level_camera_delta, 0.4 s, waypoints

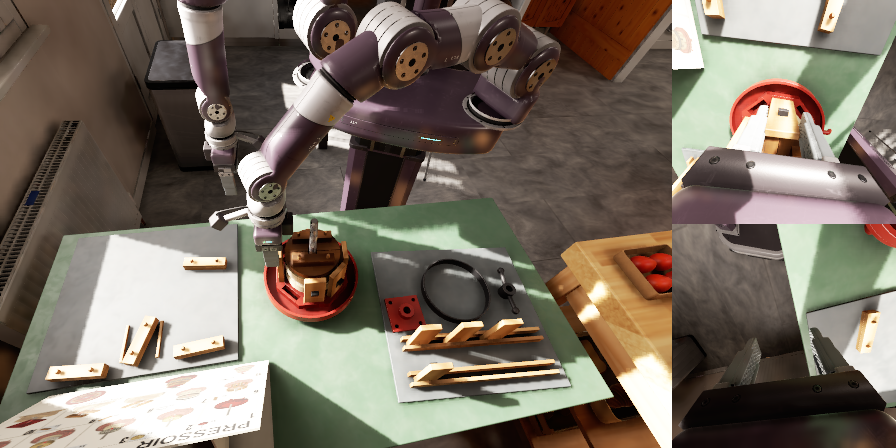R -217 628 603, 0 100 0, 11 0 -99, 70. L -85 606 377, 0 100 0, -10 0 100, 45. Base. Camera 760, 7 80 60, 100 -9 0

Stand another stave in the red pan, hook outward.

R500500500500499500500 L500508501501500501490 B500501500
